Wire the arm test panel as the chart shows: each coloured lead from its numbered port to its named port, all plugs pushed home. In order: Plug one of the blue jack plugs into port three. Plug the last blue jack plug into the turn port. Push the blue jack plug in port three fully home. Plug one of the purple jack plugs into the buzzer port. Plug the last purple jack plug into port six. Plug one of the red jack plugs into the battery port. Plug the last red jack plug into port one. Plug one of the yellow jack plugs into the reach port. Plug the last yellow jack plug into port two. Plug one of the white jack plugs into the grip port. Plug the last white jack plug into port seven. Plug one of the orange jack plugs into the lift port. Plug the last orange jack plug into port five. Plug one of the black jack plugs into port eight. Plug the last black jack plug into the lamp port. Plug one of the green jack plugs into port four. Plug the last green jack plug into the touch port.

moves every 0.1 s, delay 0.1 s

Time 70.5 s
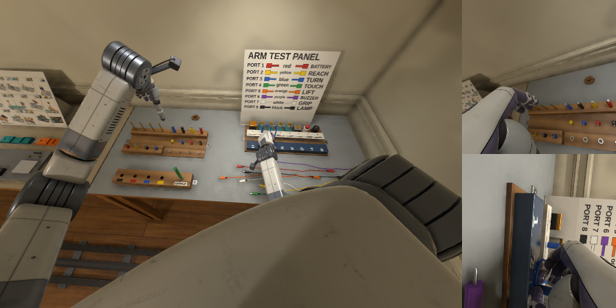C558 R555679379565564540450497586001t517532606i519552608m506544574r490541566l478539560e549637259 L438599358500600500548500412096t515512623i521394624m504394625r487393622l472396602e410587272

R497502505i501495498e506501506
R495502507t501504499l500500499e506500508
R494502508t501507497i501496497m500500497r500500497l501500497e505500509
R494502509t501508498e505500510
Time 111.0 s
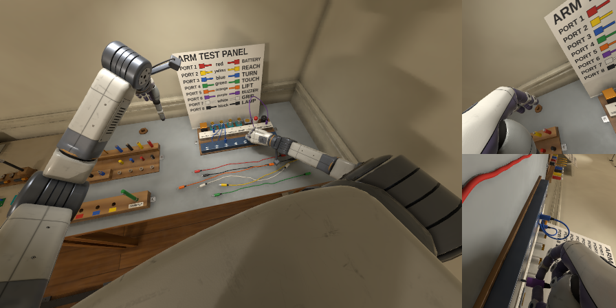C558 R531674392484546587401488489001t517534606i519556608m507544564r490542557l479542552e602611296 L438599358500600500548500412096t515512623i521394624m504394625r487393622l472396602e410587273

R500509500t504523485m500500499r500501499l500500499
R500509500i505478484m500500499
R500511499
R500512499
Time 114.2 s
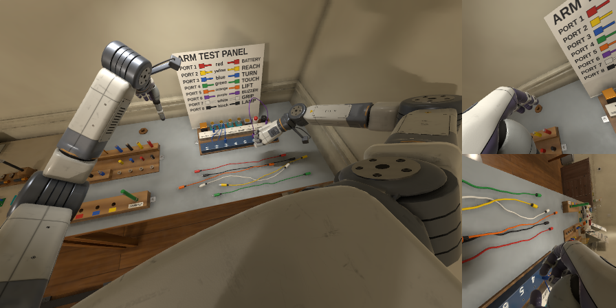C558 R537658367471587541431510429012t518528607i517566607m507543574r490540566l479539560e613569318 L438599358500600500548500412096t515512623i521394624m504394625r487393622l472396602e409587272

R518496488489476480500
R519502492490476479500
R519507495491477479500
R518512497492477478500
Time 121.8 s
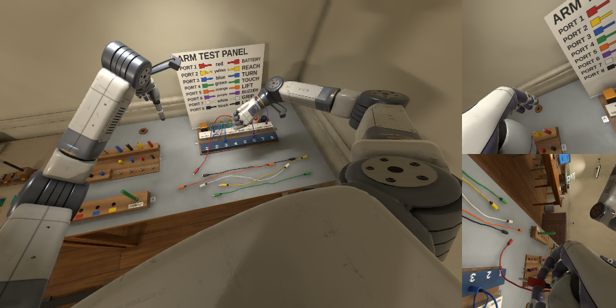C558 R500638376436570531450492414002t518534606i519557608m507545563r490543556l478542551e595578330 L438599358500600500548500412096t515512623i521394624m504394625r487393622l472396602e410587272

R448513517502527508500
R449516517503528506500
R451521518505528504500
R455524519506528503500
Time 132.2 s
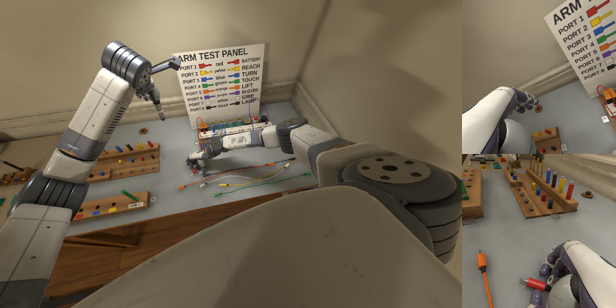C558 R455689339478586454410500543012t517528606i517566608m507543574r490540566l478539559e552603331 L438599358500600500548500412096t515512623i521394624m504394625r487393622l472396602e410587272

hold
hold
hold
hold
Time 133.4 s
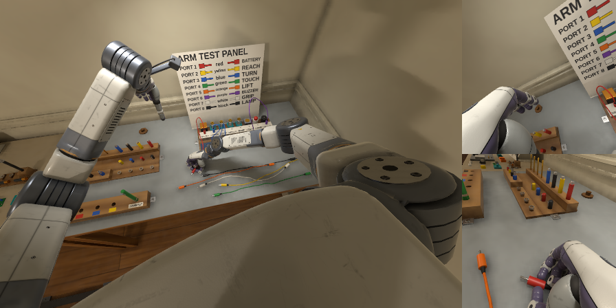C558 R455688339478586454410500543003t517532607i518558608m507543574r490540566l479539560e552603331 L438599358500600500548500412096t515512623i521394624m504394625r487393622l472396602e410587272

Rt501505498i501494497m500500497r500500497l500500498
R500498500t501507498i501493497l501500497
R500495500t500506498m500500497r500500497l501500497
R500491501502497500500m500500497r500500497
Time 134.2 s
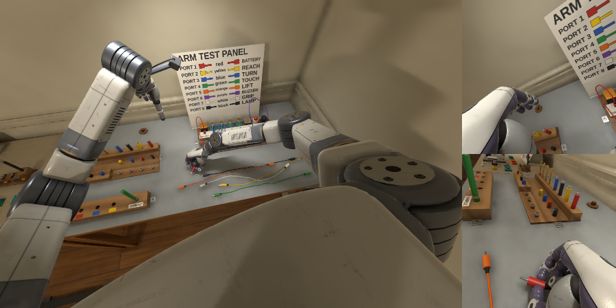C558 R455682340484590459405497530001t518534606i519556608m507544567r490540559l479539554e553598334 L438599358500600500548500412096t515512623i521394624m504394625r487393622l472396602e410587272

R500472505513483501500e503479512
R501471507514484502500m500501498l500501498e504478512
R502472508514485503500m500501498r499501499e506480510
R502472510515486504500
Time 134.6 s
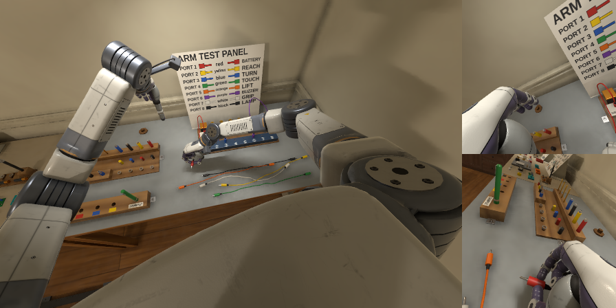C558 R456671343489596474401490506002t518534606i519556608m507544564r490541557l479540552e555590338 L438599358500600500548500412096t515512623i521394624m504394625r487393622l472396602e410587272

R502472511515487504500
R503472511516488504500r500501499l500501499
R504472512517489505500
R506473512518491505500
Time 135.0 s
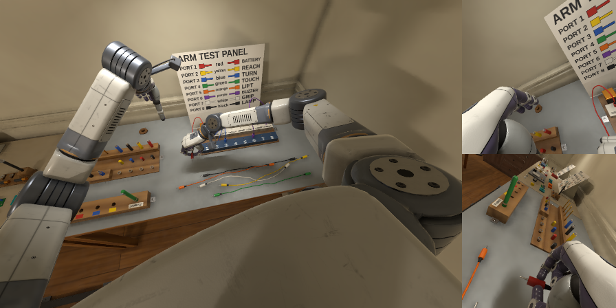C558 R457660348485599494402485487002t518534606i519556608m507545563r490542556l478541551e559583341 L438599358500600500548500412096t515512623i521394624m504394625r487393622l472396602e410587272

R507474513519493506500
R509475514519495506500e519478504
R511477515520496505500
R514482517520498505500
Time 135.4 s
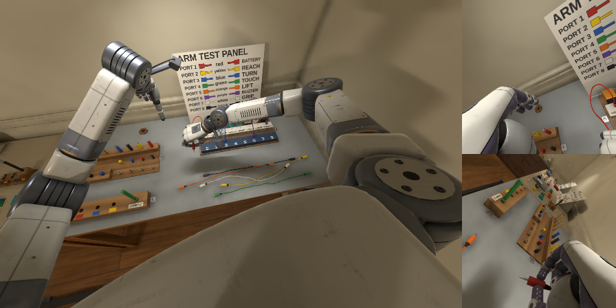C558 R459650355477596518405482475002t518534606i519556608m507545563r490542556l478541551e567575343 L438599358500600500548500412096t515512623i521394624m504394625r487393622l472396602e410587272

R516488518520499505500
R517498519520501504500
R515506520520502503500
R513515520521504503500
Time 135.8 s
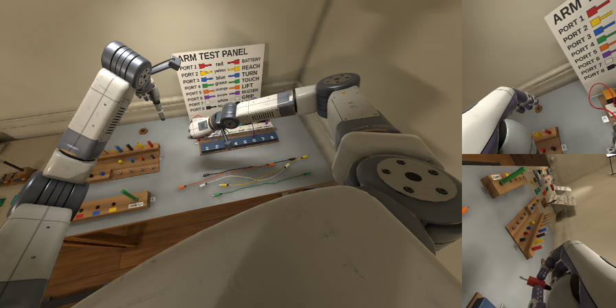C558 R465648364472586543406484470002t518534606i519556608m507545563r490542556l478541551e575577340 L438599358500600500548500412096t515512623i521394624m504394625r487393622l472396602e410587272

R509519520521505502500
R506523519521507501500
R502524518521508501500
R500524515520509500500
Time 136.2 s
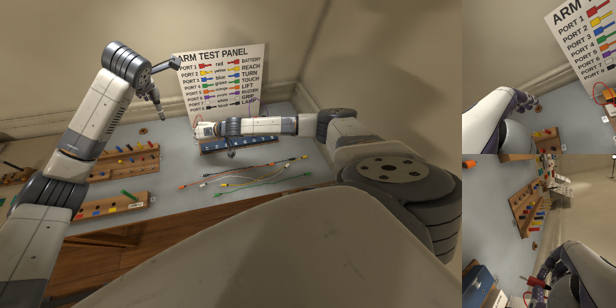C558 R467655372474570567404489474002t518534606i519556608m507545563r490542556l478541551e579598328 L438599358500600500548500412096t515512623i521394624m504394625r487393622l472396602e409587272

R499521513520509499500
R499516510517508498500
R499512507514507498500
R499507504509505498500
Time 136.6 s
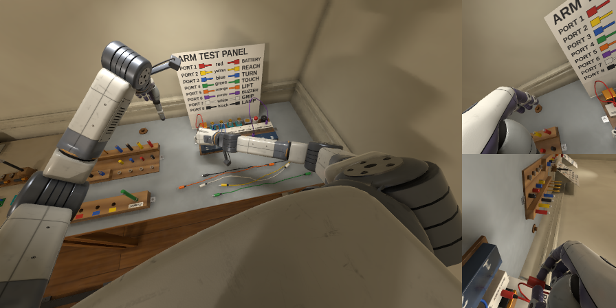C558 R468661377483553583402495483001t518534606i519556608m507545563r490542556l478541551e574615314 L438599358500600500548500412096t515512623i521394624m504394625r487393622l472396602e410587272

hold
hold
hold
R500505500501500500500
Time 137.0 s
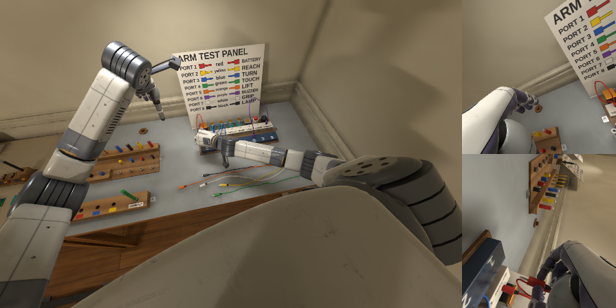C558 R468662377485550585401496485002t518534606i519556608m507545563r490542556l478541551e573618312 L438599358500600500548500412096t515512623i521394624m504394625r487393622l472396602e410587272

R499510500503500500500
R499516500503500500500
R499517500503499500500
R500516501
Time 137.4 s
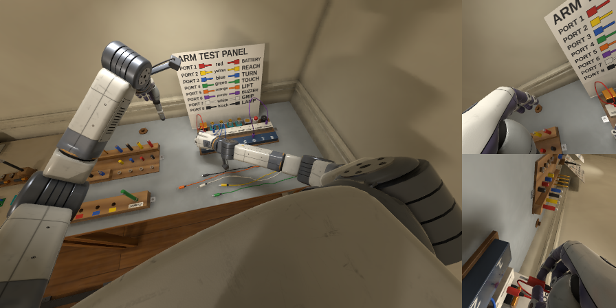C558 R467667378485547587401497484002t518534606i519556608m507545563r490542556l478541551e570622307 L438599358500600500548500412096t515512623i521394624m504394625r487393622l472396602e410587272

R500514500
R500510500
R500508499
R501506500
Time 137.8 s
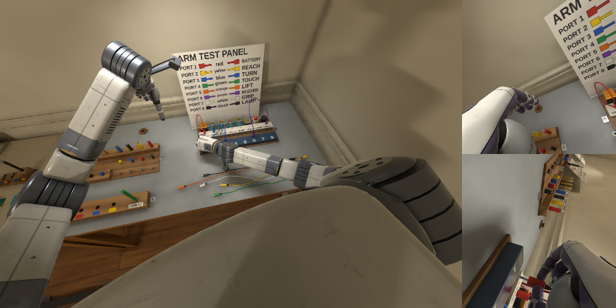C558 R467672378484546587401497484002t518534606i519556608m507545563r490542556l478541551e568624304 L438599358500600500548500412096t515512623i521394624m504394625r487393622l472396602e410587272

R500505500
R500504499
R501504499
R502504498
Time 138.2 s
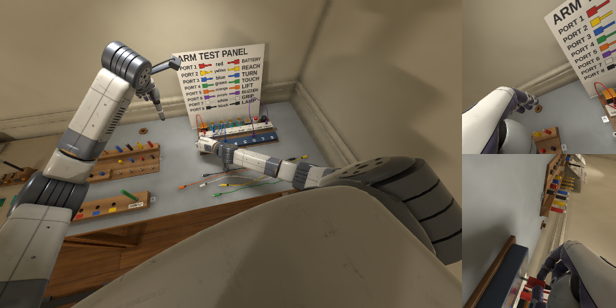C558 R467673377484546587401497484002t518534606i519556608m507545563r490542556l478541551e567625303 L438599358500600500548500412096t515512623i521394624m504394625r487393622l472396602e410587272

R501504498
hold
hold
R501502500
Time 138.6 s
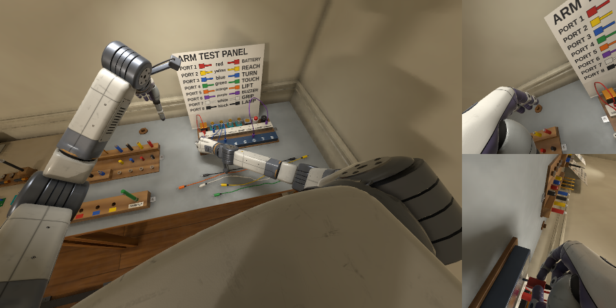C558 R467674377484546587401497484002t517534606i518556608m507545563r490542556l478541551e567625303 L438599358500600500548500412096t515512623i521394624m504394625r487393622l472396602e410587273

hold
hold
hold
Rt501509496i502491495r500501500l500500501
R501503500t502515492i503485491m500500501r500500501
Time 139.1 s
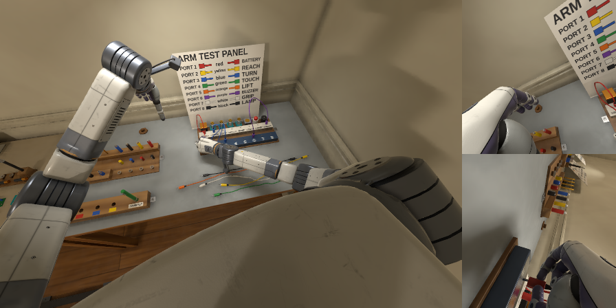C558 R468674377484546587401497484002t517534606i518556608m507545563r490542556l478541551e567625303 L438599358500600500548500412096t515512623i521394624m504394625r487393622l472396602e410587272

R501504500t503522486i505479485
R501506500
R501507500t503523486i505478484m500500499r500501499
R501509500
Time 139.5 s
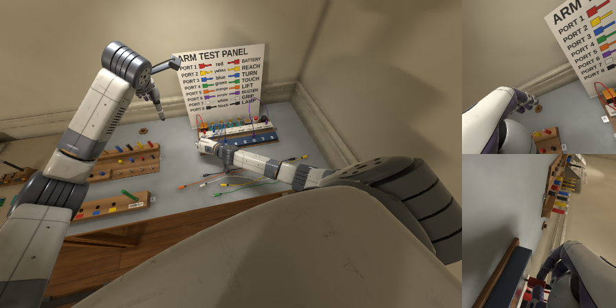C558 R468675377484546587401497484001t517535606i518557609m507545564r490542557l478541552e567626302 L438599358500600500548500412096t515512623i521394624m504394625r487393622l472396602e410587272

R501510499i505478483l501500499
R501512499
R501513500
R501512500
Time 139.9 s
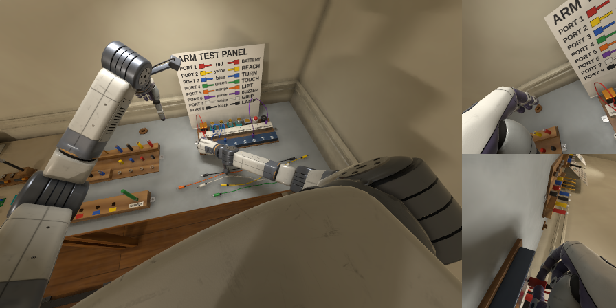C558 R467677377484546587401496484000t516535606i518557609m507545563r490543556l478541551e565627301 L438599358500600500548500412096t515512623i521394624m504394625r487393622l472396602e409587273

R501511499
hold
R501509499
R501506499
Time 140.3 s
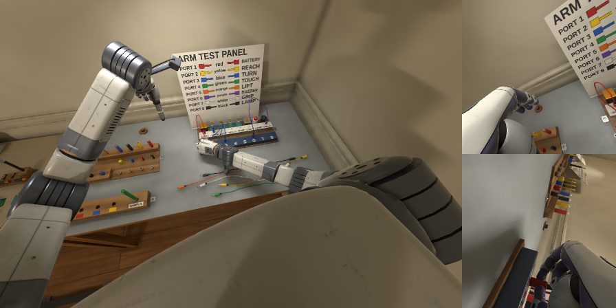C558 R467677378484546588401496484000t515536606i518557609m507545563r490543556l478541551e565627301 L437599358500600500548500412096t515512623i521394624m504394625r487393622l472396602e409587273

R501502499
R501500499
R501499499
hold
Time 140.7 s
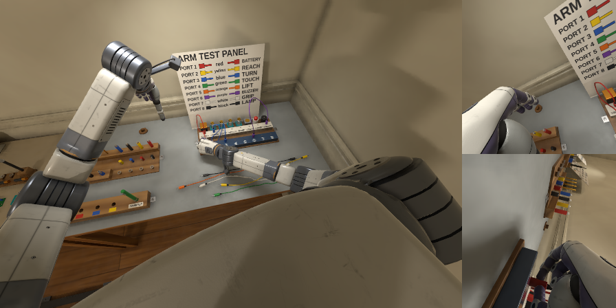C558 R468677377484546587401497484000t515536606i519557609m507545563r490543556l478541551e566626301 L438599358500600500548500412096t515512623i521394624m504394625r487393622l472396602e410587272

hold
R502498494t504517490i504482488
R503496488t501506497i501493496
R504491480t500499500i500501500
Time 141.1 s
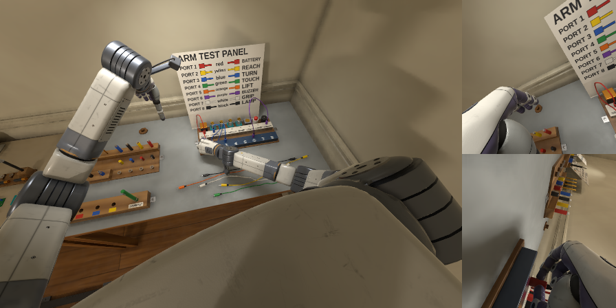C558 R468676376484546587401497484000t516536607i518557610m507545563r490543556l478541551e567627300 L438599358500600500548500412096t515512623i521394624m504394625r487393622l472396602e410587272

R505485473t499496501i500503499
R507476470t499491500i499510499m500500502r500499501l500499501
R507471471t501493500m500499506r500500503l501497503
R510468472498497496500m500498507r500499504l500498505
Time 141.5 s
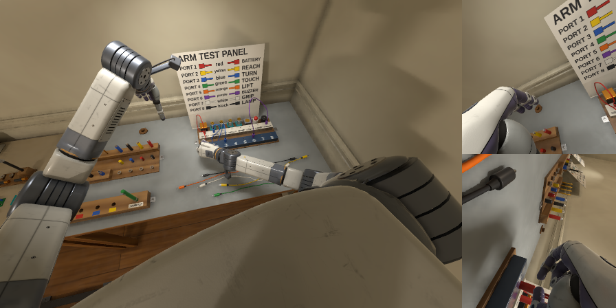C558 R470669367484546587401497484009t515530607i518563609m507544564r490542557l478541551e576626298 L437599358500600500548500412096t515512623i521394624m504394625r487393622l472396602e409587273

R516469472496493492500t502499500m499499507
R528475475493488486500m499500505r500497504l500500502
R540482479491484482500r500498504l500501503
R549489488490482479500m500501502r500498503
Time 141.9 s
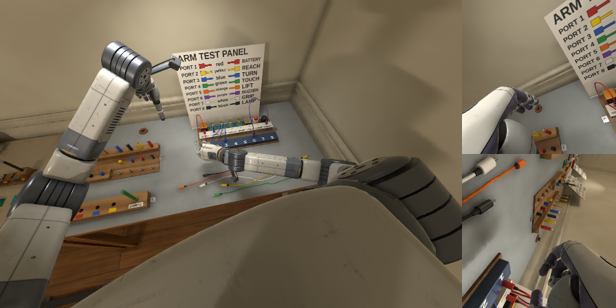C558 R478659355481554582404508473011t517528607i517566608m506543573r490540562l478539556e591608312 L438599358500600500548500412096t515512623i521394624m504394625r487393622l472396602e410587272

R553494494489481478500r500500502l500500503
R554497498488482478500r500500502
R554499500489482478500l501500501
R553501501489482479500r500501501l501500501
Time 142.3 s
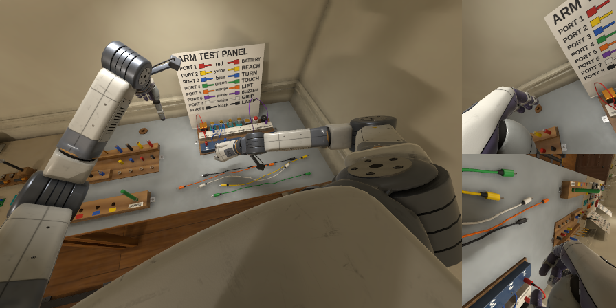C558 R499657352480569569420529448012t517528607i517566608m506544574r490540565l478539559e602581324 L438599358500600500548500412096t515512623i521394624m504394625r487393622l472396602e410587272

R552501502489482479500
R552502503489483479500
R552504503489482479500
R552505504489482479500
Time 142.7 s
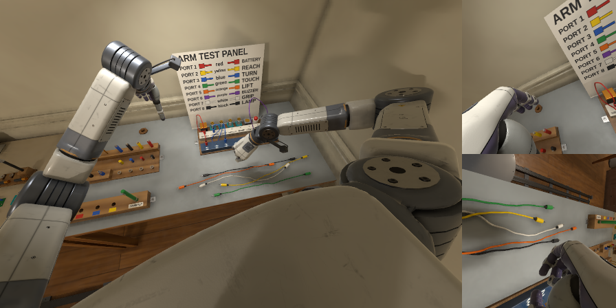C558 R520658352487582555446541426012t517528607i517566608m506544574r490540566l479539560e606569325 L438599358500600500548500412096t515512623i521394624m504394625r487393622l472396602e410587272

R551506504489482479500
R551507504489482478500
R551509504489482478500
R550510505490482478500
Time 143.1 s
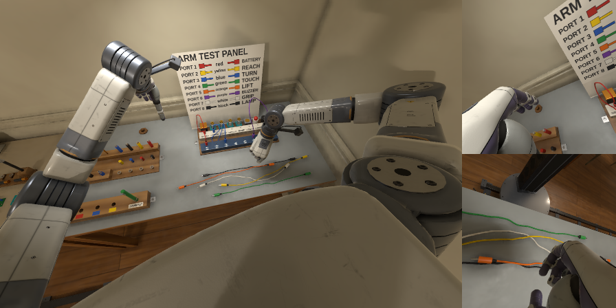C558 R541661352500591541479540411012t517528607i517566608m506544574r490540566l479539560e605568326 L438599358500600500548500412096t515512623i521394624m504394625r487393622l472396602e410587272

R550511506490482479500
R550512506490482479500
R551514505490482478500
R550516505490482478500
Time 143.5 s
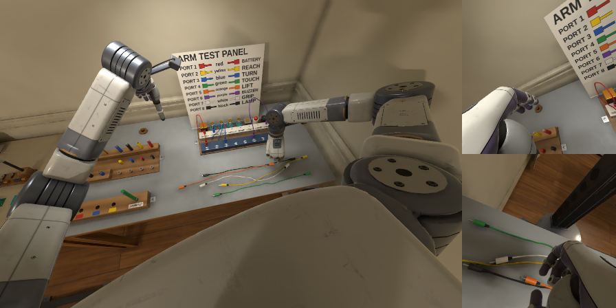C558 R562666354518594531512529405012t517528607i517566608m506544574r490540566l479539560e602570328 L438599358500600500548500412096t515512623i521394624m504394625r487393622l472396602e410587272

R549516505490482478500
R545517505491484480500
R540517505493486483500e486509507
R532514504495489487500
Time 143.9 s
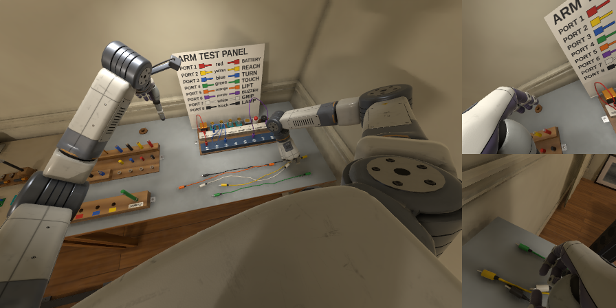C558 R581672355537590525539510408012t517528607i517566608m506544574r490540566l479539560e597575330 L438599358500600500548500412096t515512623i521394624m504394625r487393622l472396602e410587272

R523510503496491490500
R512505502
hold
R501500501500500499500
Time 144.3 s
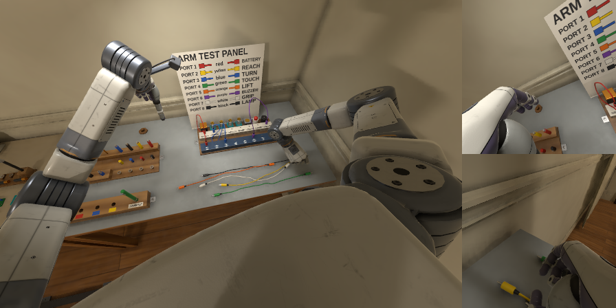C558 R589675356544586525549500413012t517528607i517566608m506544574r490540566l479539560e594577331 L438599358500600500548500412096t515512623i521394624m504394625r487393622l472396602e410587272

R500500500
hold
R502502501
R506504504
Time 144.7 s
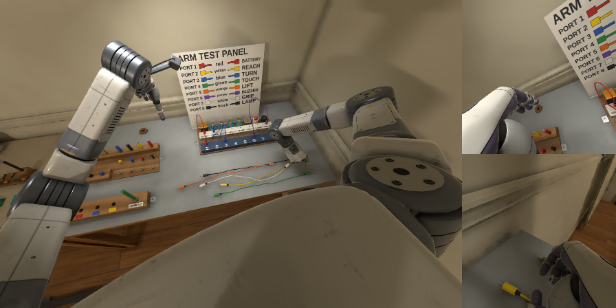C558 R589675356545586525549500413012t517528607i517566608m506544574r490540566l479539560e594577331 L438599358500600500548500412096t515512623i521394624m504394625r487393622l472396602e410587272

R512508508
R518512511
R519516512
R517518511
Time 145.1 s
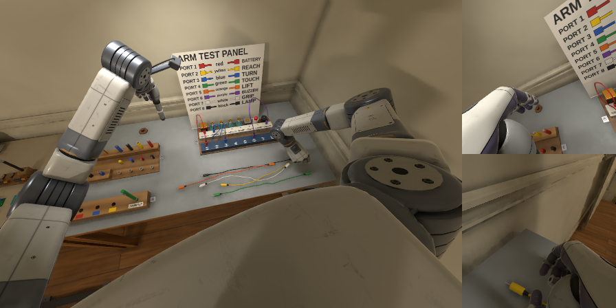C558 R595679360545586525549500413012t517528607i517566608m506544574r490540566l479539560e593579331 L438599358500600500548500412096t515512623i521394624m504394625r487393622l472396602e410587272

R513518508500499500500
R509517505
R504515502
R501512500
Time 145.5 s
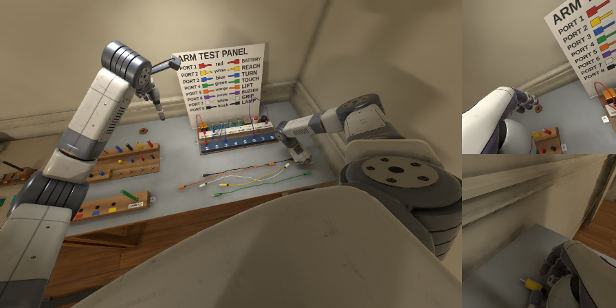C558 R599686363545586525549499413012t517528607i517566608m506544574r490540566l479539560e590584331 L438599358500600500548500412096t515512623i521394624m504394625r487393622l472396602e410587272

R500508500
R500504500
hold
Ri500499499
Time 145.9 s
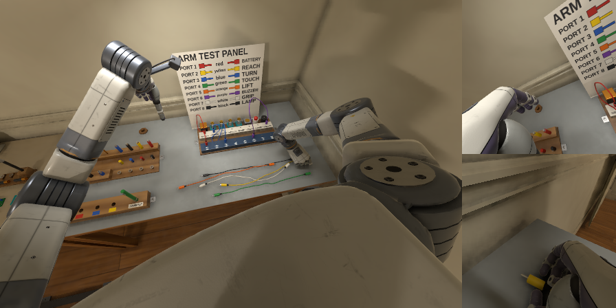C558 R599689363545586525549500413012t517528606i517566608m506544574r490540566l479539560e588586331 L438599358500600500548500412096t515512623i521394624m504394625r487393622l472396602e410587272

hold
Rt500505500i500495500
hold
Ri501495500
Ri501495500
Rt500501500i501495500
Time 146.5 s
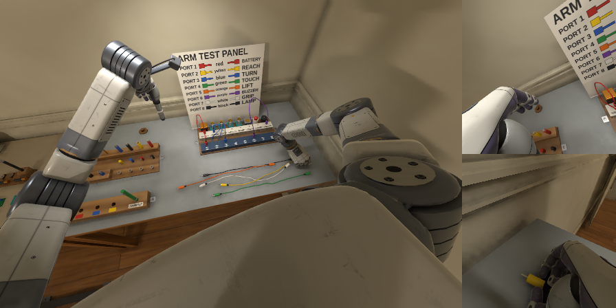C558 R599689363545586525549500413005t518533606i518561608m506544574r490540566l479539560e588585331 L438599358500600500548500412096t515512623i521394624m504394625r487393622l472396602e410587272

Rt500502500i500495500
R500500500t500499499i500499499l500500499
R500495500t500502498i500497497m500500498r500500498l500500498
R500489500500501501500t501504497i501496497m500500497r500500497l500500497
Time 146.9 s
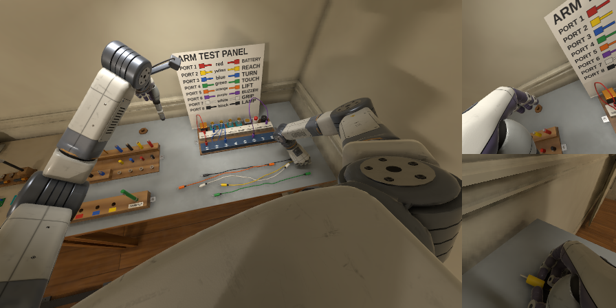C558 R599688363545586525549500413004t517533606i518558608m506544574r490540566l479539559e589585331 L438599358500600500548500412096t515512623i521394624m504394625r487393622l472396602e410587272

R498482500500505502500t501503498i501497498m500500497
R495476500501510503500t500502500i500498500m500500497r500500497l501500497
R491470499502517505500t500501500m500500497r500500497
R488464498503523507500m500500497l500501498
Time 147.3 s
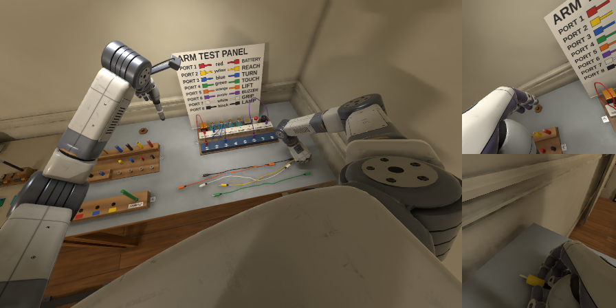C558 R598681363544587522541502409002t518534606i518558608m506544570r490540562l479539556e594579330 L438599358500600500548500412096t515512623i521394624m504394625r487393622l472396602e410587272

R482459497504525508500t500502499i501496498m500500497r499501498l500501498e520474495
R477455496505525508500t500503499m500500497
R471454497506525509500t500503498i501495497r500501498l500501498
R469456497507525509500t501504498m500501498r500501498
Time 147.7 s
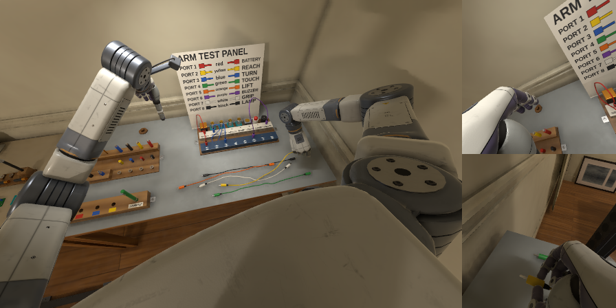C558 R590664361540591513509511401002t518534606i519557608m506544566r490541559l479541554e602569328 L438599358500600500548500412096t515512623i521394624m504394625r487393622l472396602e410587272

R465459500509524509500t501505498m500501498r500501498l500501498
R462463503511523508500i501495498m500501498r500501498
R458466508512523509500t500506498i501494498
R456470511513522509500i501494497r500501499
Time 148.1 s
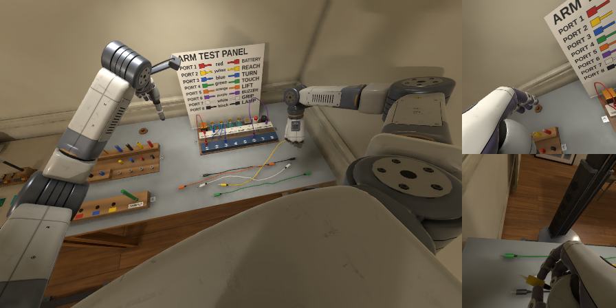C558 R575648361533593514475523406002t518534606i519557608m506545563r490542557l478542552e608563324 L438599358500600500548500412096t515512623i521394624m504394625r487393622l472396602e409587272

R454476515514520510500
R452480518515520510500
R453487520516518511500
R452491523517517512500e496498504
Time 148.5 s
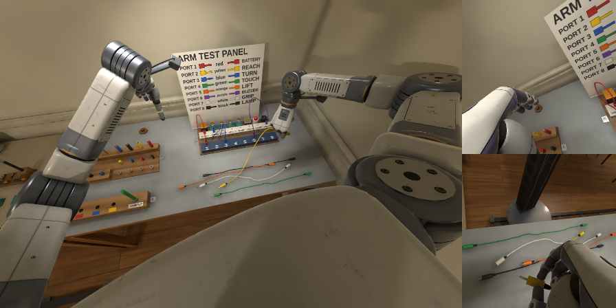C558 R557639367526594523446534423002t517534606i518557608m506545563r490543556l478542551e609562324 L438599358500600500548500412096t515512623i521394624m504394625r487393622l472396602e410587272

R452497524519516513500e495499505
R453501526519515513500
R454506526519513514500
R455509527520512515500
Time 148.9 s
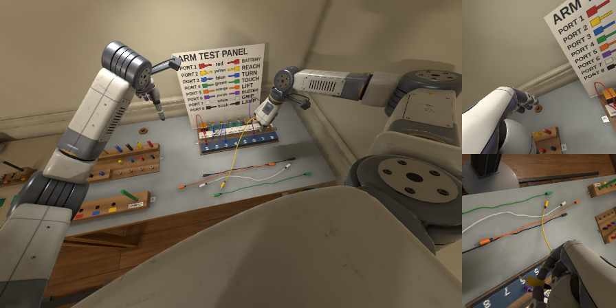C558 R537638377517590541425539446002t517534606i518557608m506545563r490543556l478542551e606562326 L438599358500600500548500412096t515512623i521394624m504394625r487393622l472396602e410587272

R456514528520511516500
R458518528520510517500
R460522528520509518500
R461525528520508519500
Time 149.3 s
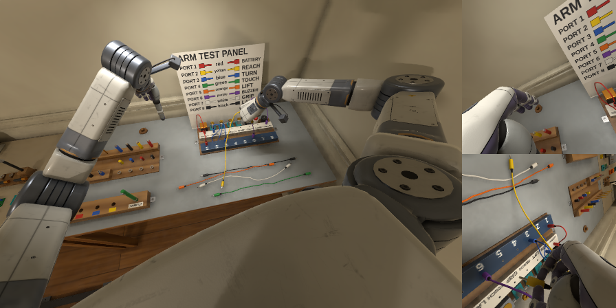C558 R520643388506579561411531468002t517534606i518557608m506545563r490543556l478542551e601569329 L438599358500600500548500412096t515512623i521394624m504394625r487393622l472396602e410587272

R464529528519506520500
R467532527518504520500
R475532524517503519500
R484530520514503517500
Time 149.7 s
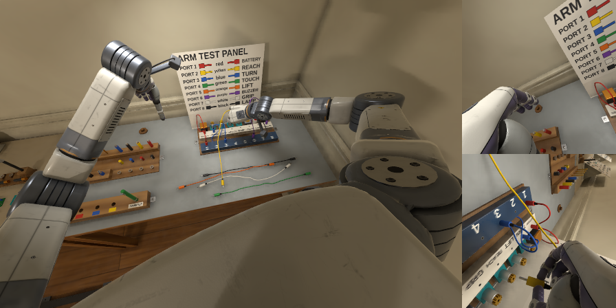C558 R504653400493563577402511482002t517534606i518557608m506545563r490543556l478542551e593587328 L438599358500600500548500412096t515512623i521394624m504394625r487393622l472396602e410587272

R493526515511502513500
R498521511508501509500
R500513506505501505500
Rt502505498i501494498
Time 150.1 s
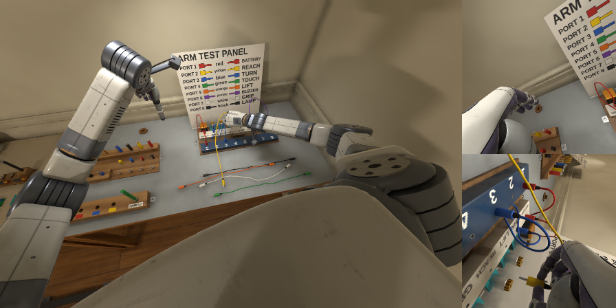C558 R501661406485551585401496485002t517534606i518557608m506545563r490543556l478542551e588602321 L438599358500600500548500412096t515512623i521394624m504394625r487393622l472396602e410587272

Rt502503499i501496499
Ri501497499m500499501r500500501l500499501
Rt501503499m500499502r500499502
R500502500501500499500i500497498m500499503l501499502
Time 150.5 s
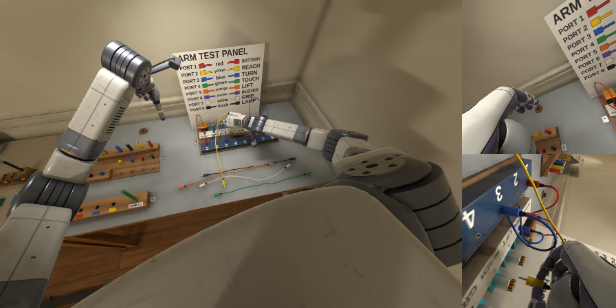C558 R501662406485550585401495485002t518534606i519557609m506545564r490543557l478541552e587603320 L438599358500600500548500412096t515512623i521394624m504394625r487393622l472396602e410587272

R500506500501499498500r500499502
R500510499502499498500
R500514499502498498500t500504498i501496498
R500517498502499498500
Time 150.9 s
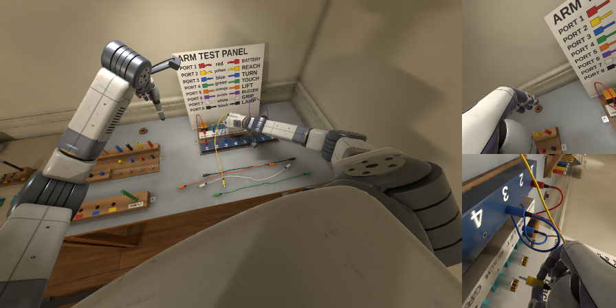C558 R501664406485548586401498484001t518534606i518557608m506544566r490541559l479540553e586604320 L438599358500600500548500412096t515512623i521394624m504394625r487393622l472396602e410587272

R500515499502499498500i501495498
R500514499m500500499r499501499
R500510500l500501499
R500507500m500501499
